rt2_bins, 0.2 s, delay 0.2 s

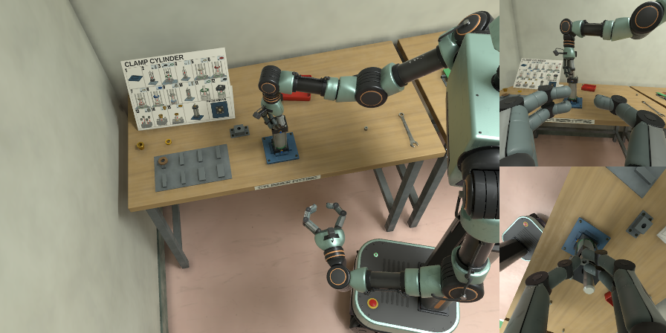R 629 -223 1043, -1 -1 -100, 83 -56 0, 2, tips 0 -11 145, 12 7 146, -12 8 147. L 422 95 1080, 37 -92 11, -93 -37 0, 29, tips 0 24 129, 12 -23 131, -12 -23 131. Base. Camera 395 754 2317, 19 -52 -84, -97 -21 -9

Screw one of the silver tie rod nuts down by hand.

0 128 128 128 128 128 128 234 128 126 128 128 131 128 128 130 128 128 128 128 128 128 128 196 128 128 128 128 128 128 128 128 128 128 128 128
